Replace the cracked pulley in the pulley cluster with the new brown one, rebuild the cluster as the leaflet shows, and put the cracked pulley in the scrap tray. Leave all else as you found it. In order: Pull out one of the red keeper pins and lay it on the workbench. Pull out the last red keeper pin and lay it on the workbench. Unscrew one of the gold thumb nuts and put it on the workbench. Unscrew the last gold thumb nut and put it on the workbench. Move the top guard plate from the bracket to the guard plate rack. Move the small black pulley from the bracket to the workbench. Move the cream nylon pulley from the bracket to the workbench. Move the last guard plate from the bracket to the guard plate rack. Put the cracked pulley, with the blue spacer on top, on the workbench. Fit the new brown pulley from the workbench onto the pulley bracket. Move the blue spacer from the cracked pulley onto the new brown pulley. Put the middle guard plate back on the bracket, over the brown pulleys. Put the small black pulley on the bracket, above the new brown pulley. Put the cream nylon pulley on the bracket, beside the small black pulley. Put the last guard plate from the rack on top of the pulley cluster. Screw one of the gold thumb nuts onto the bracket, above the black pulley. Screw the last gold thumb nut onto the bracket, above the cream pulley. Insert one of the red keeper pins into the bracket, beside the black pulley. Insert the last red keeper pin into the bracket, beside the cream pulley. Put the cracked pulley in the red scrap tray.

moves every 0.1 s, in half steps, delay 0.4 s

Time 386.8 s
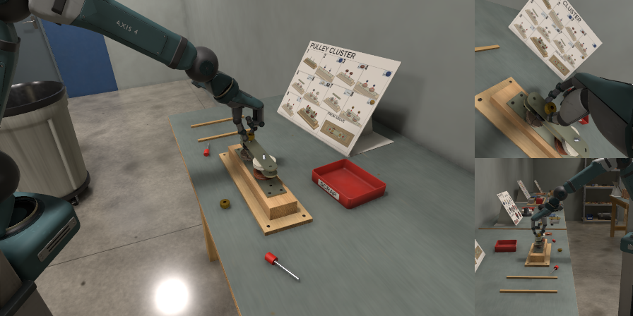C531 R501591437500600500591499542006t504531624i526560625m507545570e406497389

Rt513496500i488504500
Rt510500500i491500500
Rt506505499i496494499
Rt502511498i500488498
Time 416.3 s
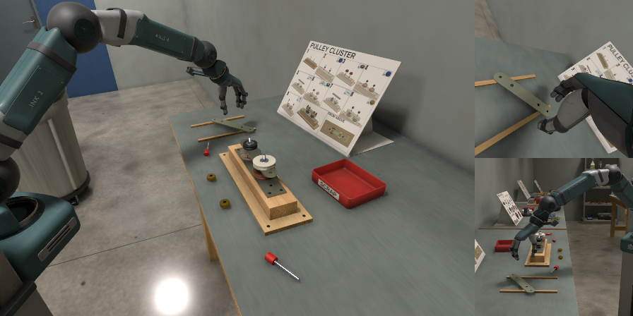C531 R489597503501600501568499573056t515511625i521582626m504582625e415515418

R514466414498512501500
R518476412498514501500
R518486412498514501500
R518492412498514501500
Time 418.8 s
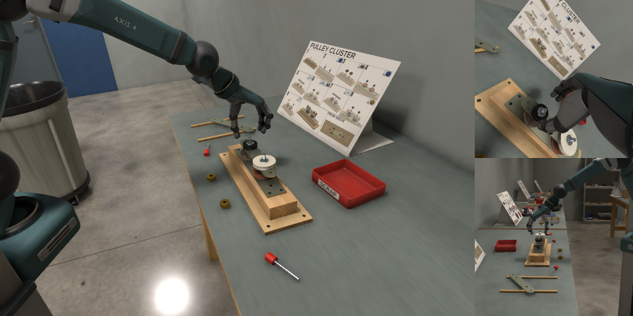C531 R502589437500600500591500542057t515511625i521583626m504582625e405497388

R500522500
R502518499
hold
hold
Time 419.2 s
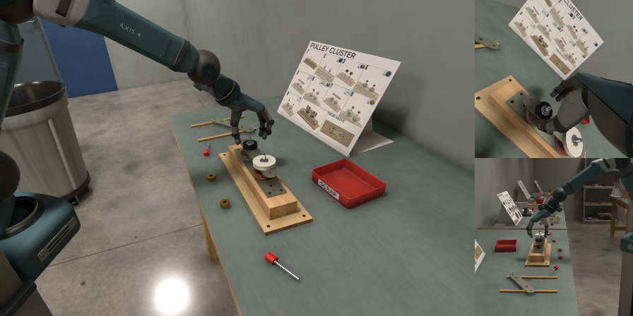C531 R502594437500600500591500542057t515511625i521583626m504583625e407498389

hold
R500500500t500505500i500495500m500495500
hold
Ri500495500m500495500
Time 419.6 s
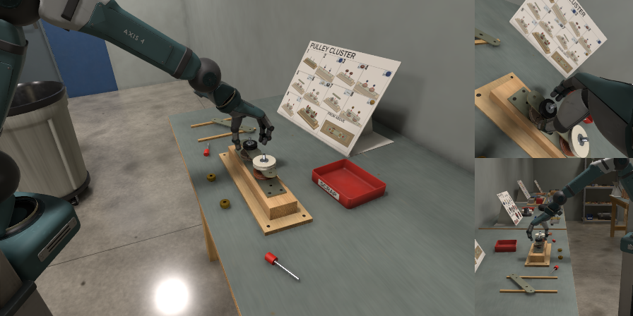C531 R502597437500600500591500542057t515511625i521583626m504583625e409499390

Rt500504500i500495500m500495500
Rt500504500i500494500m500495500
Rt500504500i500494500m500495500
Rt500504500i500494500m500495500
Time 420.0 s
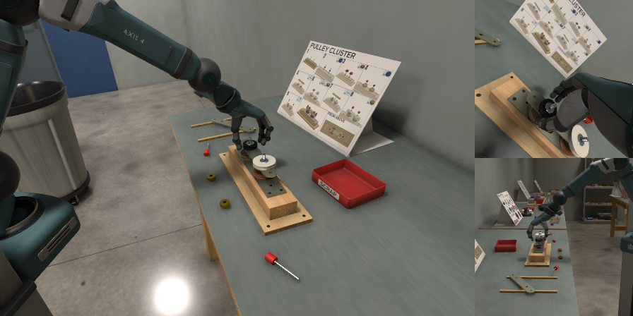C531 R502597437500600500591500542049t515514625i521579626m504579625e409499390

Rt500504500i500494500m500495500
Rt500501500i500498500m500495500
Rt500500499m500495500
Rm500495500
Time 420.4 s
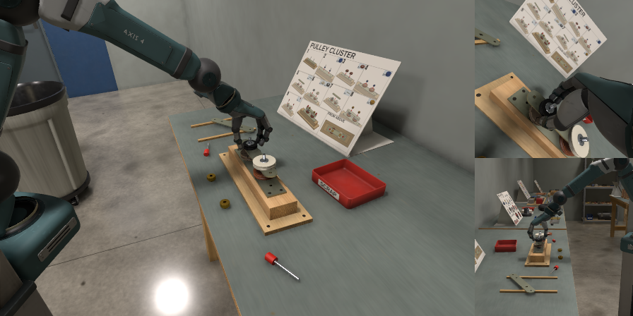C531 R502597437500600500591500542039t515519625i521572626m504573625e409499390

Rt500505499i500495499m500500499
Rt500511499i500492498m500499499
Rt501513499i500491498m500498499
hold
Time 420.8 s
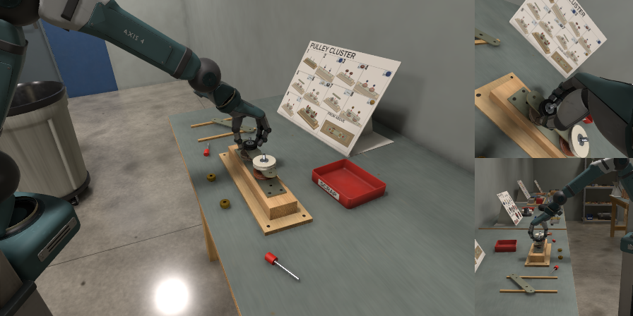C531 R502597437500600500591500542036t515518624i521571626m504568626e409499390

Rt501511498i499491498m500497499
hold
Rt501512498
hold
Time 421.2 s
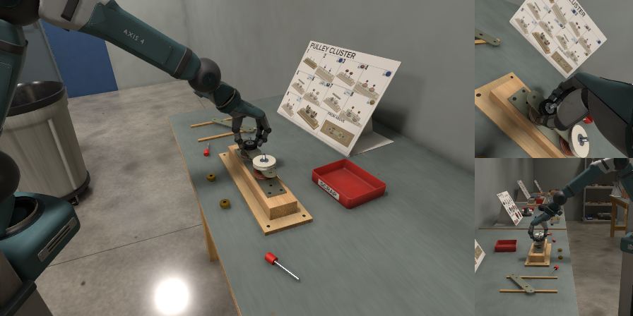C531 R502597437500600500591500542033t515520625i522569626m504568625e409499390

Ri500490498
hold
Rt502513498m501497499
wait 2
R500498500t502514497i499489497m500496499
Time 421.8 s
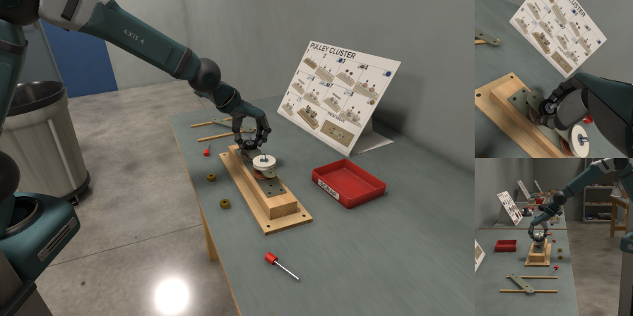C531 R502597437500600500591500542033t515521624i521569626m504568625e409499390

R498494501
R498492501
R500490500t502515497
R500488500i499488497
R498486501
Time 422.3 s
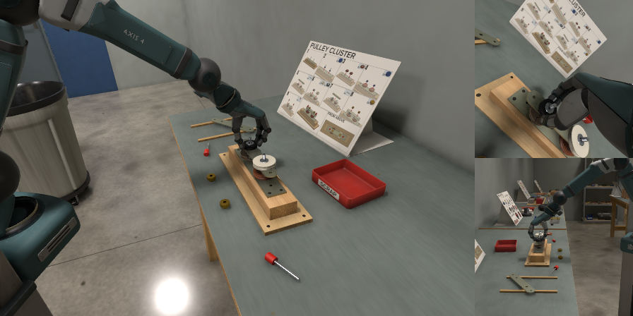C531 R502597437500600500591500542033t515521625i522569626m504568625e409499390

R498488501
R498488501
R500488500
R499488498
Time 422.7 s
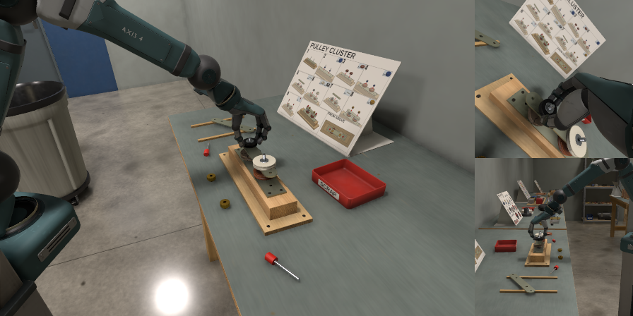C531 R502595437500600500591500542033t515521624i522569626m504568625e408498390

R497488499
R498486501
R498486501
R497486499
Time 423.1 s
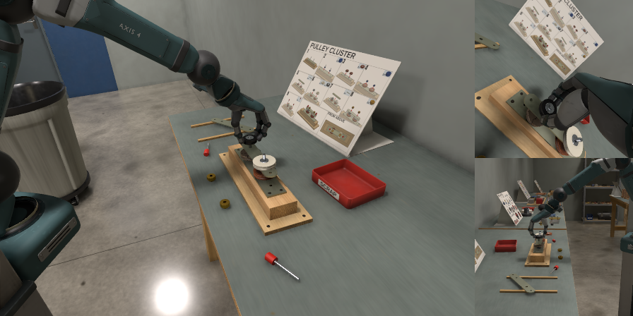C531 R502593437500600500591500542033t515521624i521569626m504568625e407497389

R497486499
R497486499
R498488501
R500490500
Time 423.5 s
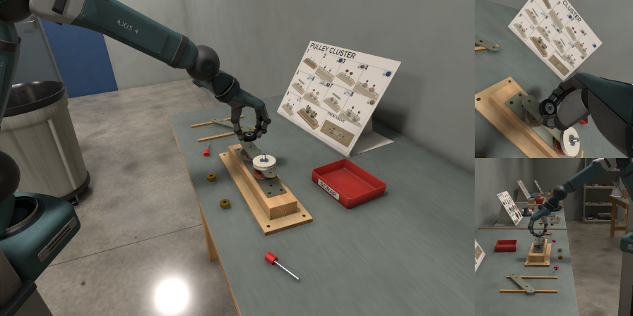C531 R502590437500600500591500542033t515521624i521570626m504568625e406497389

R500490500
R500492500
hold
hold
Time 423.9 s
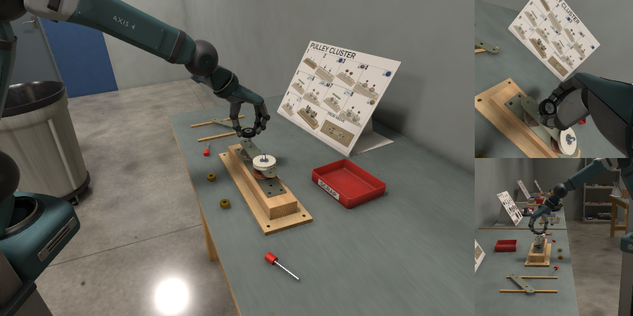C531 R501588437500600500591500542033t515521624i521569626m504568625e405496388

R499500498
R485500490500502500500
R470498478
R457498471500502500500
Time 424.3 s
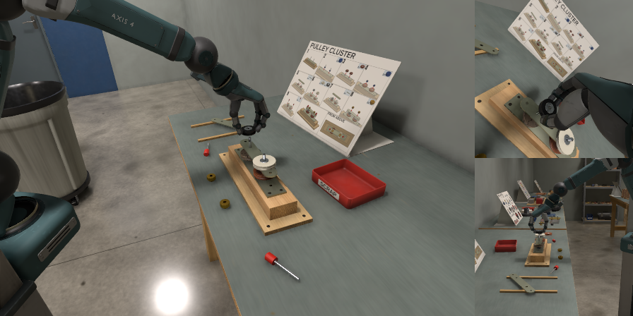C531 R501586437500600500591500542033t515521624i521569626m504568625e404496388

R452502467500502500500
R452508463500504500500
R451514461500504500500
R456530465500504500500
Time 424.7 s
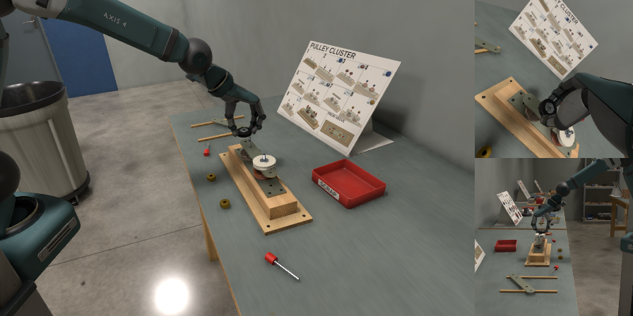C531 R497586434500600500591500541033t515521624i521569626m504568625e402495386

R465548469
R470562471499504503500
R473568472499504503500
R474568473
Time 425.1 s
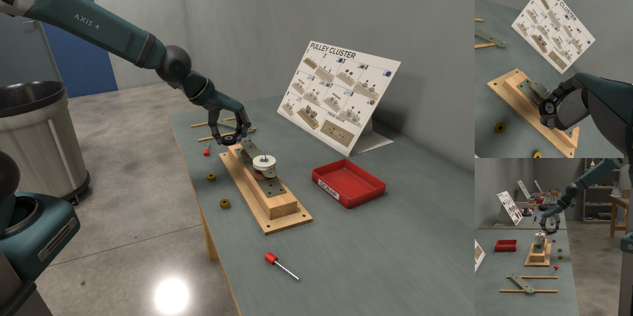C531 R487588427501600501592499539033t515521624i521569626m504568625e393492382

R477564479500502500500
R483560486500502500500
R489560492
R496554497
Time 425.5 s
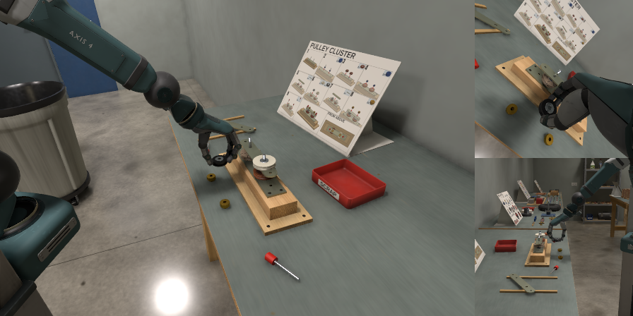C531 R481601421500600500593500537033t515521624i521569626m504568625e393491381

R499546498
R500526500
hold
hold
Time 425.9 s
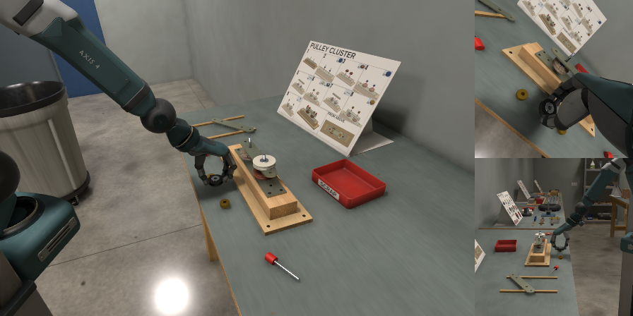C531 R478614418500600500593500536033t515521624i521569626m504568625e399493383

hold
R500502500
hold
R499504498
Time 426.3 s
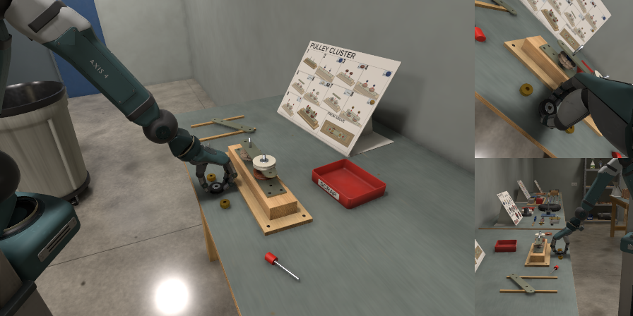C531 R478619418500600500593500536033t515521624i521569626m504568625e403495385

R500504500
R500506500
R500506500
R499506498
R499504498
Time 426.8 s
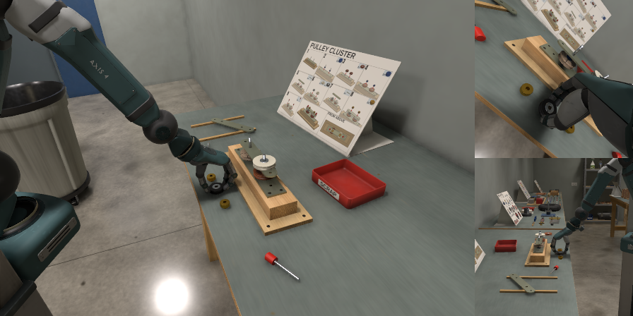C531 R478619418500600500593500536033t515521624i521569626m504568625e404495385

R500504500
R500504500
R500500500
hold
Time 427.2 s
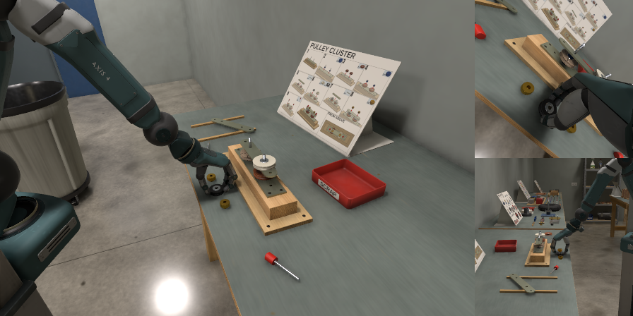C531 R478620418500600500593500536033t515521624i521569626m504568625e405496386

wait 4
Rt502511498i499491498m500497499
Rt501504500i500497500m500499500
Rt500499500i500501500m500501500
Rt500497500i500503500m500503500
Rt500495500i500505500m500505500
Rt500488499i500514499m500515500
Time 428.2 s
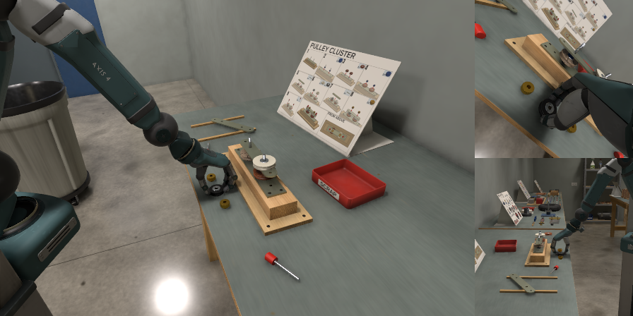C531 R478620418500600500593500536033t515521624i521569626m504568625e405496386

Rt500493499i500511499m500512500
Rt500496500i500506500
hold
Rt500501500i500499500
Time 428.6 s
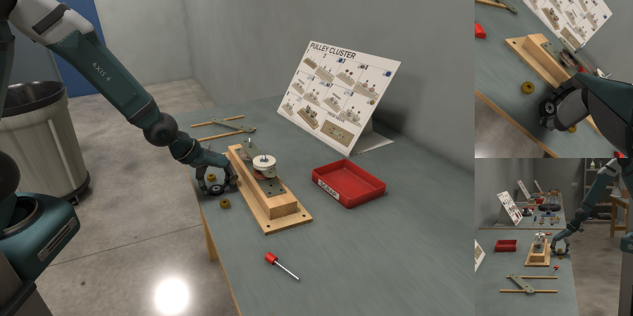C531 R478621418500600500593500536041t515517625i521574626m504572625e405496386

Rt500501500
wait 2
R499480498t500492500i500508500m500508500
R501462497
R501446497
R505442497
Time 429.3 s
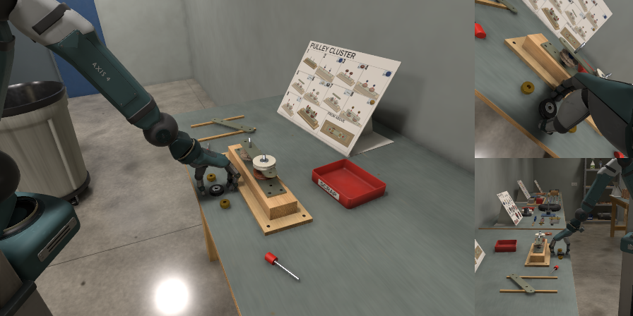C531 R478620418500600500593500536056t515511624i521582625m504582625e405496386

R510436494500502500500
R517432490500504500500
R524432486500506500500
R532434484500506500500
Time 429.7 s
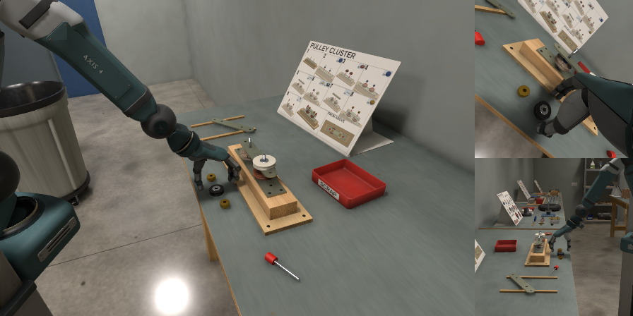C531 R478614418500600500593500536070t515504624i521589625m504590625e399494384

R540436485500506500500
R543436487500506500500
R552444487500506500500
R562456488500506500500
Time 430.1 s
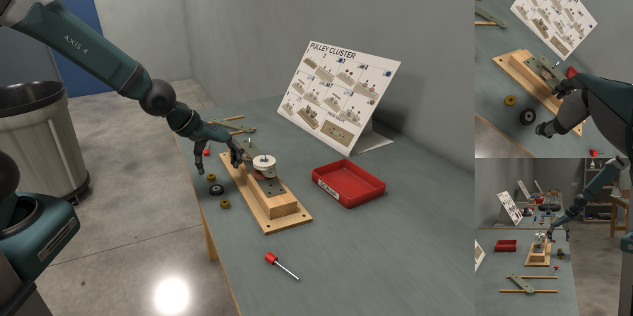C531 R481600416500600500594500534071t515503624i521590625m504590625e391491380

R571472495500504500500
R572484499500504500500
R568496499500504500500
R558504498
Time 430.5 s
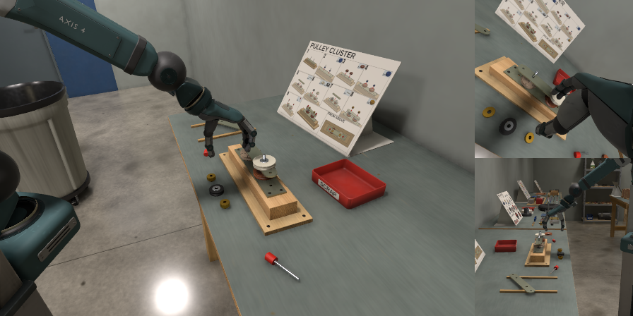C531 R490587414500600500596500529071t515503624i521590625m504590625e390491379

R537520498
R518532499
R504524500
R500510500
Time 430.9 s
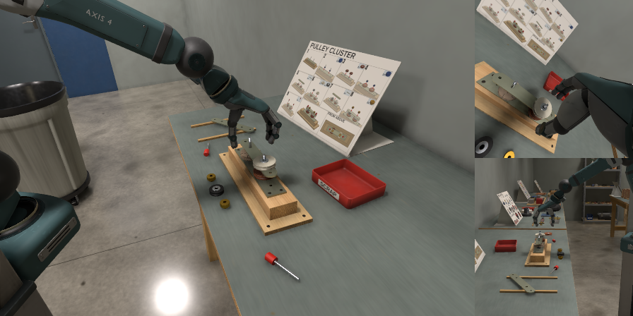C531 R504583413499600500597500526071t515503624i521590625m504590625e400494381

hold
hold
R500508500t500498500i500502500m500502500
R502514499
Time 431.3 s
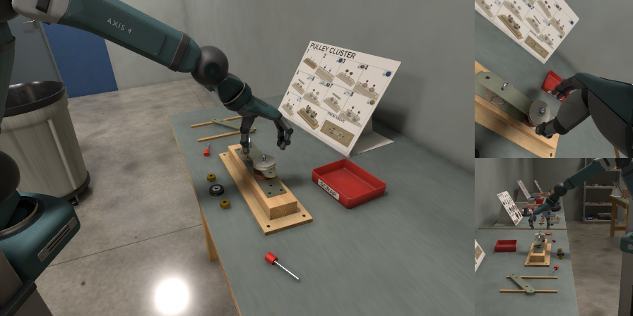C531 R509588413500600500597500526071t515503624i521590625m504590625e406496382

R502522499500502500500i500502500
R502524499
R500528500
R500526500500500500500
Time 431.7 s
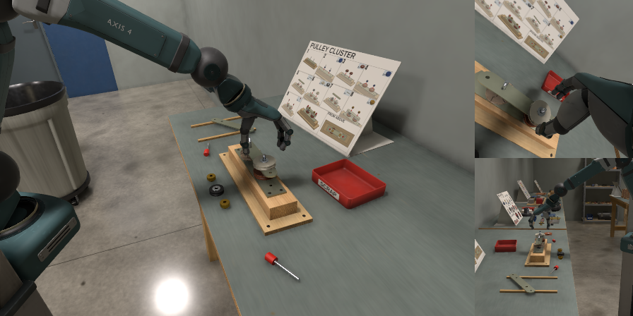C531 R509589413500600500597500526072t515503624i521590625m504591625e406496382

R501524502
R503518501
R503512501
hold
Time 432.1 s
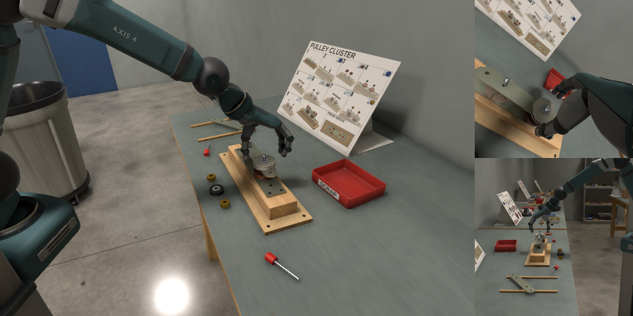C531 R510594413500600500597500525075t515501624i521592625m504592625e409497383

hold
hold
Rt500506500i500495500m500495500
hold
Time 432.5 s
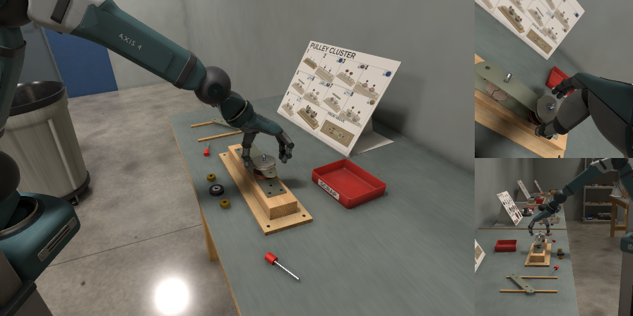C531 R510598413500600500597500525075t515501624i521592625m504592625e411498383

Rt500506500i500495500m500495500
Rt500505500i500495500m500495500
Rt500505500i500495500m500495500
Rt500505500i500495500m500495500
Rt500505500i500495500m500495500
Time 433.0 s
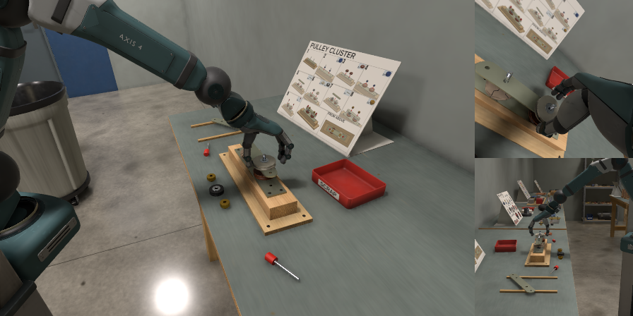C531 R510598413500600500597500525067t515506624i521588625m504588625e411498383

Rt500499500i500495500m500495500
R500500500t500499500i500495500m500495500
Ri499500500m500495500
Ri500501500m500495500
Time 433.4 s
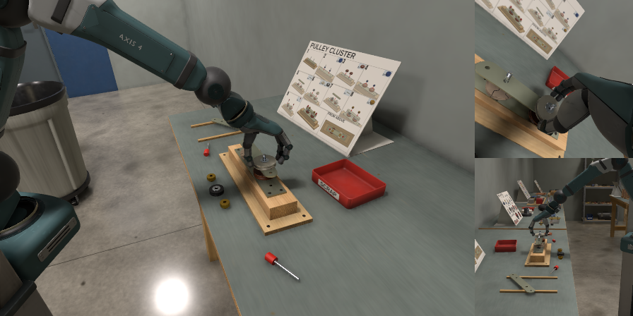C531 R510598413500600500597500525057t515510624i521582625m504582625e411498383

Rm500498500
Rt500507500i500496500
Rt501513499i500492499m500498499
Rt501517499i500489499m500496499
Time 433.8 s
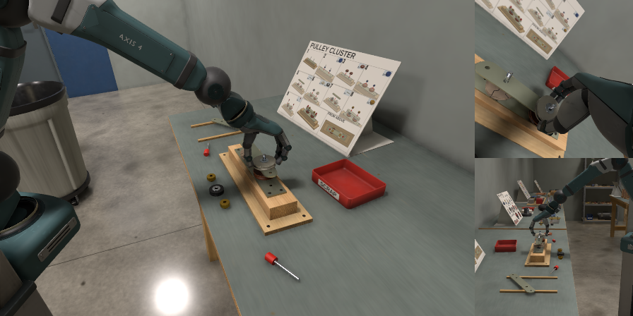C531 R510598413500600500597500525054t515509624i521579625m504577625e411498383

Rm500495499
Rt500516499i499489499m501493499
hold
hold
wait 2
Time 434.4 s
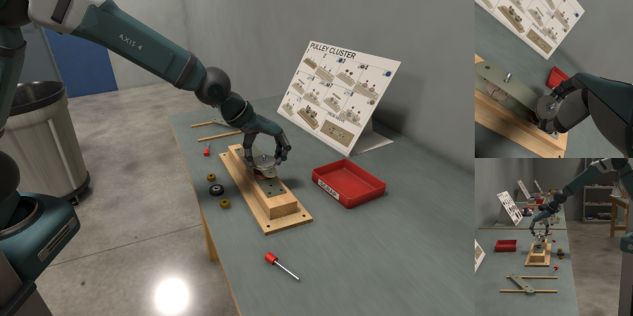C531 R510598413500600500597500525050t515512624i522578626m504576625e411498383

hold
R500498500
R499496498
R499494498
R500492500
R500490500
R500488500t502516498m500494498
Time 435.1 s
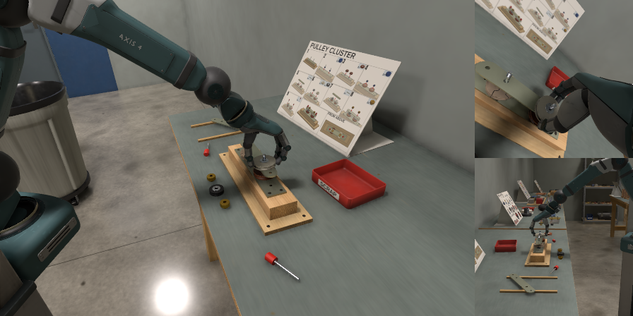C531 R510597413500600500597500525050t515511625i521577626m504576626e411498383

R499486498
R499486498
R499486498
R500486500
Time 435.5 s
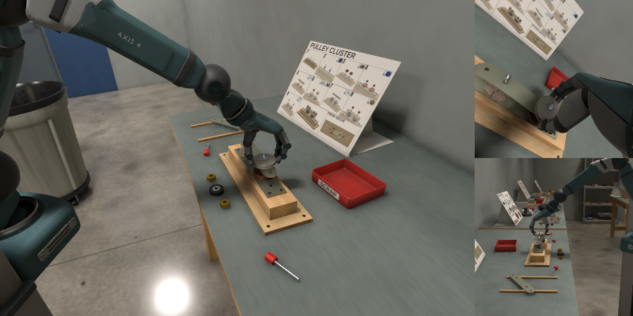C531 R510596413500600500597500525050t515511625i521577626m504576626e410498383

R498486501
R497488499
R497490499
R499488498
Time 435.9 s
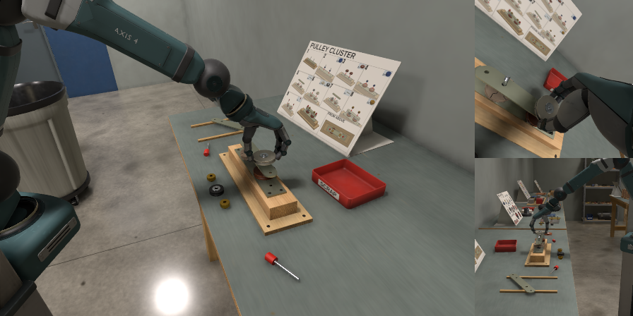C531 R510593413500600500597500525050t516512625i521577626m504576625e409497383

R499488498t499515498
R499488498
R498488501
R498486501
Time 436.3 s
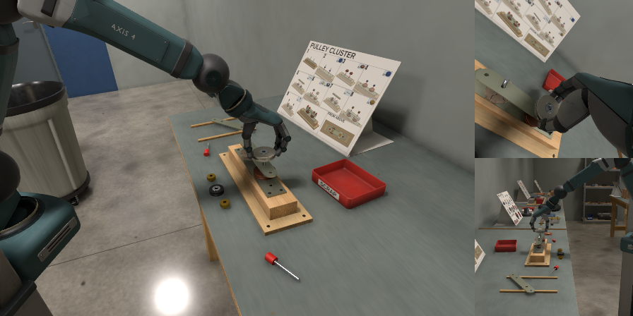C531 R510591413500600500597500525050t516512625i521578626m504576625e407497382

R500488500
hold
hold
R499500498
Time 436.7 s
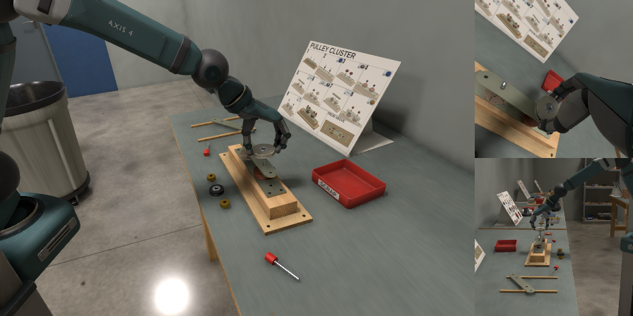C531 R510589413500600500597500525050t515512624i521577626m504576625e406496382

R489498483500502500500
R477494467500504500500
R469494456500508500500
R463498450500508500500
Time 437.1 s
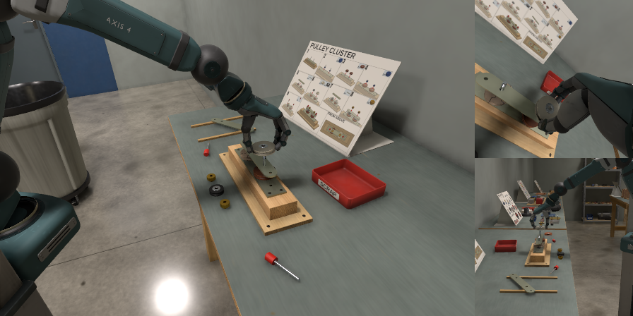C531 R510587413500600500597500525050t515511624i521577626m504576625e406496382

R456504445500510500500
R452510442500510500500
R454526441500510500500
R460546444498510501500
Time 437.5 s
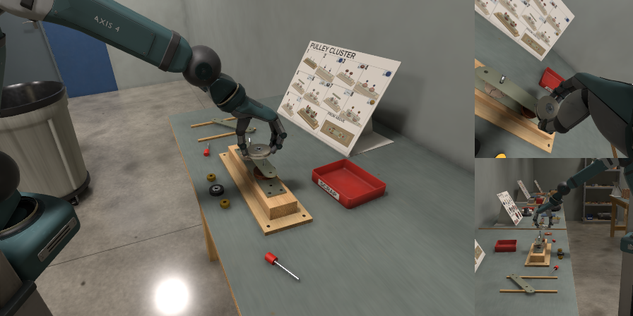C531 R506586407500600500598500522050t515511624i521577626m504576625e402494380

R468560451499510503500
R472568458501510502500
R476568461500508500500
R479566462498508501500
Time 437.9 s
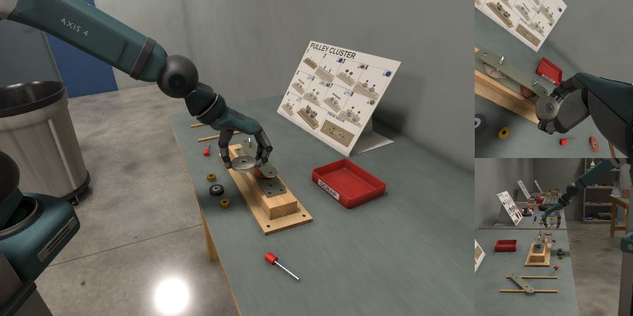C531 R496589396501600500599499515050t515511624i521577626m504576625e393491376

R485564469
R492564482500504500500
R495560491
R500550496
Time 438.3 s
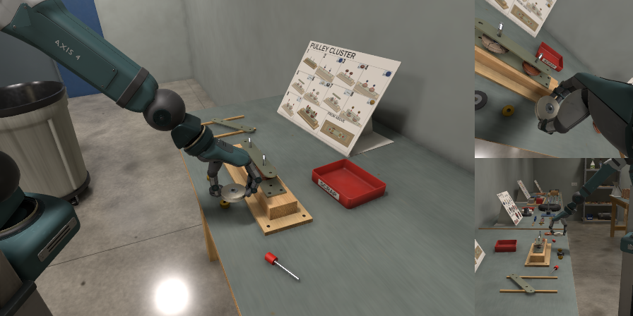C531 R490602387500600501600500508050t515511624i521577626m504576625e396492375

R501530497t502516498
hold
hold
hold
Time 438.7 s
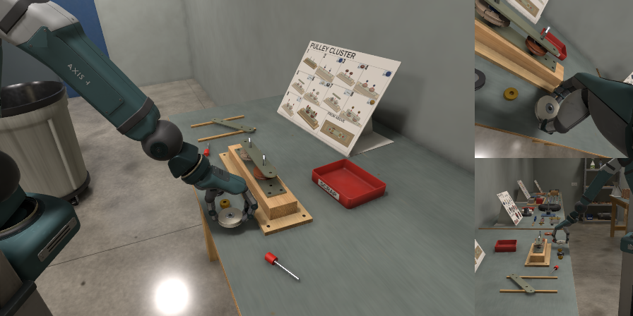C531 R488615383500600500600500505050t515511624i521577626m504576625e404495375

R500500500
hold
hold
R500502500
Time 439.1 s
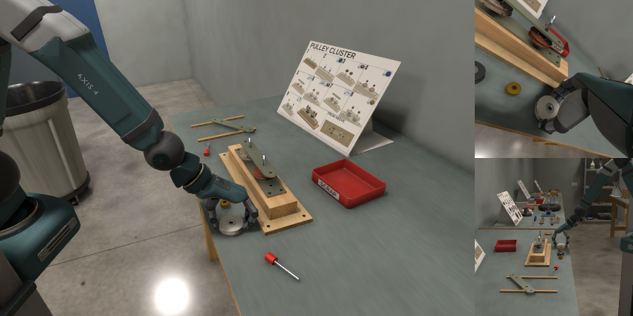C531 R488619383500600500600500505050t515512624i521577626m504576625e407496375

R500504500
R501504502
R501504502
R500504500
R500506500
R500506500
